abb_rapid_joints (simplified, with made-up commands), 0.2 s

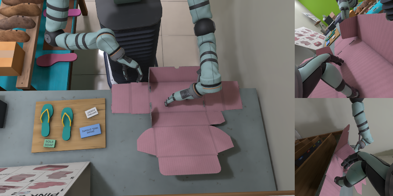R joints 26 29 -39 128 37 -78 8, 433 -48 48, 56 -6 -82, 36 91 18, 34, tips 13 17 104, 17 64 105, 3 64 105. L joints 50 21 -11 67 99 -109 -30, 557 133 13, 1 -2 -100, -6 100 -3, 81, tips 13 7 103, 18 -89 104, 3 -89 105. Torso joints 263. Base. Camera 857 -96 981, -33 10 -94, 19 98 4
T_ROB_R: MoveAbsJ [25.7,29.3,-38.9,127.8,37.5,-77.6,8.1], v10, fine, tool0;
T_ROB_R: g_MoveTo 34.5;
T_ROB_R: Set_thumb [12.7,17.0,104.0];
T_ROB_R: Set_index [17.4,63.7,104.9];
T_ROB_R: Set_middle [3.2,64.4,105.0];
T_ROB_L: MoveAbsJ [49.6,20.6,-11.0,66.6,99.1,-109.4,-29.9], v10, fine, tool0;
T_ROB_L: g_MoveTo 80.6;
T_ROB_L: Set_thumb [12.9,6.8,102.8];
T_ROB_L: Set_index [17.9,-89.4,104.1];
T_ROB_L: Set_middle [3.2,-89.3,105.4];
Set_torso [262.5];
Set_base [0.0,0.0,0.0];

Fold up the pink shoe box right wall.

T_ROB_R: MoveAbsJ [10.1,28.3,-41.2,129.4,3.9,-55.2,5.6], v400, fine, tool0;
T_ROB_R: g_MoveTo 39.3;
T_ROB_R: Set_thumb [12.7,13.0,104.0];
T_ROB_R: Set_index [18.0,65.7,105.4];
T_ROB_R: Set_middle [3.2,65.4,105.5];
T_ROB_L: MoveAbsJ [49.8,20.4,-11.6,65.6,98.0,-109.4,-30.1], v20, fine, tool0;
T_ROB_L: Set_thumb [13.0,5.6,103.1];
T_ROB_L: Set_index [17.9,-90.1,103.7];
T_ROB_L: Set_middle [3.6,-85.8,106.3];
Set_base [-0.1,0.1,0.0];
